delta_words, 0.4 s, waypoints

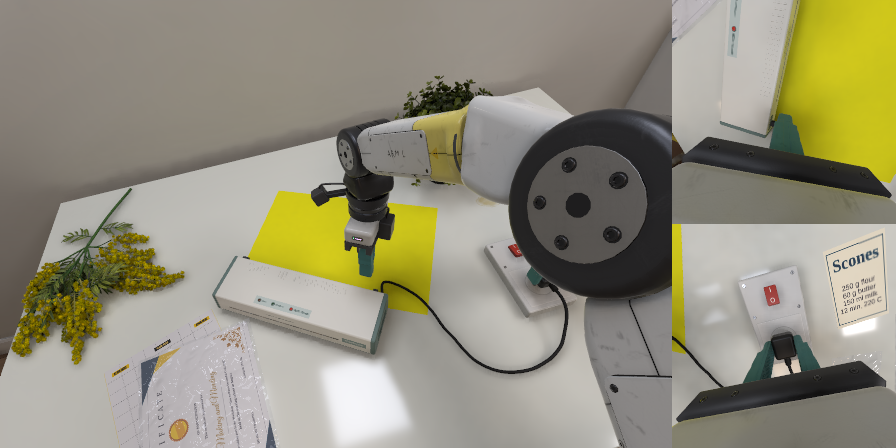R 329 614 348, 0 100 0, 97 0 22, 35. L -3 596 368, -6 98 -18, 32 19 93, 0. Camera 678, -8 77 63, 99 10 0

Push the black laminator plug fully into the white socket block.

R down 22 tipaway 0 close 34 L right 0
